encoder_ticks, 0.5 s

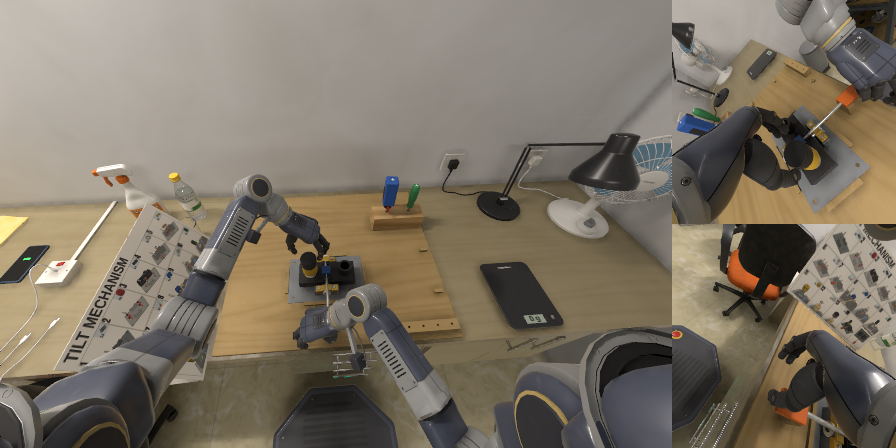R joints 7 -5 -34 100 30 -79 -65, 287 30 65, 0 0 -100, 0 100 0, 50, tips 15 14 125, 24 79 125, 6 80 126, -10 40 66, -21 39 60. L joints 12 44 -34 67 60 -97 -75, 496 49 176, -1 1 -100, 22 98 1, 58, tips 15 -10 124, 24 -84 126, 6 -84 125, -10 -40 66, -21 -39 59. Torso joints 672. Base. Head -4 50. Camera 110 -5 759, 64 -5 -77, -7 -100 0
2123,1987,1662,3185,2388,1153,1309,50,15,14,125,24,79,125,6,80,126,-10,40,66,-21,39,60,2184,2547,1656,2810,2733,944,1195,58,15,-10,124,24,-84,126,6,-84,125,-10,-40,66,-21,-39,59,672,0,0,2048,2000,2616

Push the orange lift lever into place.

2121,2003,1658,3174,2395,1153,1316,50,15,14,125,24,79,125,6,80,126,-10,40,66,-22,40,59,2184,2547,1656,2810,2733,944,1195,59,15,-10,124,24,-84,125,6,-84,125,-10,-40,65,-21,-39,59,672,0,0,2048,2000,2616
